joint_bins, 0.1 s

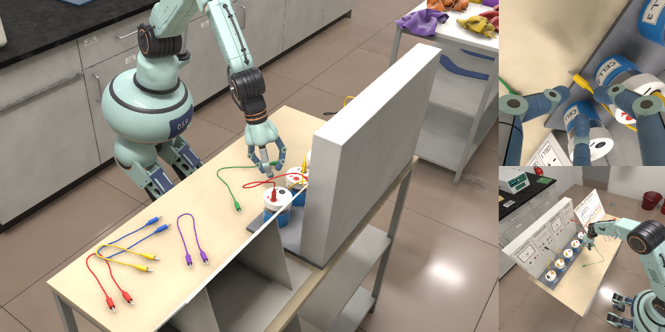R joints 30 28 92 21 35 -40, 527 -272 100, 33 -4 -94, 94 -6 33, 30, tips 0 -23 147, 20 11 147, -20 12 147. Torso joints 205. Base. Camera 1004 -1303 984, -37 70 -61, 88 48 2

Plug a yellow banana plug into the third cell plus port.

129 129 129 130 128 136 55 128 128 128 128 128 128 128 128 128 128 128 128 128
